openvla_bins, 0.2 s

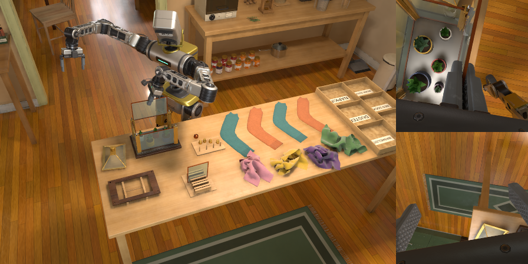R -750 -382 1998, -13 88 47, 78 -21 60, 110. L -275 -164 1874, -41 74 53, -34 -66 67, 3. Base. Camera 1449, 3 -72 -69

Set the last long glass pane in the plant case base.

128 128 128 128 128 128 255 128 141 141 128 128 128 0 128 128 128
